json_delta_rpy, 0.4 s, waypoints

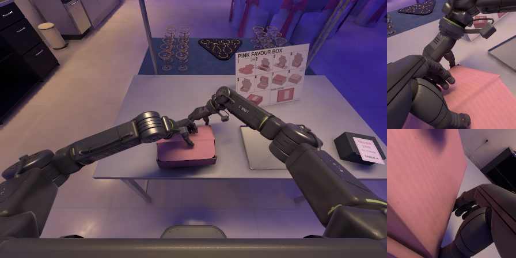R 577 -23 843, 0 7 -100, -2 100 7, 60, tips 12 3 105, 17 76 106, 4 76 105, -10 77 102, -23 78 90. L 446 0 940, -15 -49 -86, -98 19 6, 49, tips 12 -11 105, 18 -72 105, 3 -72 105, -11 -72 102, -23 -74 92. Base. Head 0 53. Camera 129 0 1415, 60 0 -80, 0 -100 0

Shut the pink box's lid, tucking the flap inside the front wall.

{"right": {"position": {"x": 0.1, "y": -0.1, "z": -0.5}, "rotation": {"roll": 0.5, "pitch": -0.1, "yaw": 0.0}, "grip": 0.76, "thumb": {"thumb_x": 1.3, "thumb_y": 0.2, "thumb_z": 0.0}, "index": {"index_x": 0.1, "index_y": -0.6, "index_z": -0.2}, "middle": {"middle_x": 0.0, "middle_y": -0.4, "middle_z": 0.0}, "ring": {"ring_x": 0.0, "ring_y": 0.1, "ring_z": 0.0}, "little": {"little_x": 0.0, "little_y": 0.1, "little_z": 0.0}}, "left": {"position": {"x": -22.5, "y": -1.7, "z": 3.3}, "rotation": {"roll": 1.1, "pitch": -12.3, "yaw": -0.2}, "grip": 0.65, "thumb": {"thumb_x": 0.0, "thumb_y": 3.0, "thumb_z": 0.0}, "index": {"index_x": 0.3, "index_y": -0.6, "index_z": -0.5}, "middle": {"middle_x": 0.2, "middle_y": -0.3, "middle_z": -0.5}, "ring": {"ring_x": 0.2, "ring_y": 0.5, "ring_z": 0.1}, "little": {"little_x": 0.1, "little_y": 0.0, "little_z": 0.0}}, "base": {"forward": 0.2, "left": -0.8, "turn_left": 0.0}, "head": {"pan": 0.6, "tilt": -0.3}}
